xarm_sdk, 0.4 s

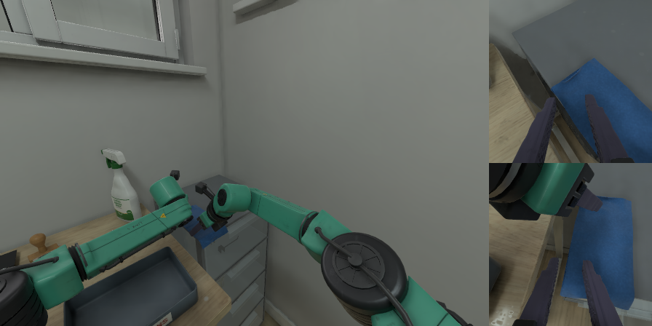R 641 140 920, 42 53 -74, 79 -62 0, 32. L 722 224 932, 69 16 -71, 22 -98 -1, 39. Camera 148 0 1323, 94 -2 -34, -2 -100 0
right.set_servo_cartesian([641.1, 140.3, 919.9, 179.8, -42.1, 52.0])
right.set_gripper_position(336)
left.set_servo_cartesian([722.2, 223.6, 931.8, -179.5, -44.7, 12.5])
left.set_gripper_position(412)

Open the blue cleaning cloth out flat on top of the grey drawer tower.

right.set_servo_cartesian([640.1, 140.8, 900.2, 179.8, -42.1, 52.0])
left.set_servo_cartesian([717.9, 222.8, 900.2, -180.0, -45.9, 13.9])
left.set_gripper_position(353)
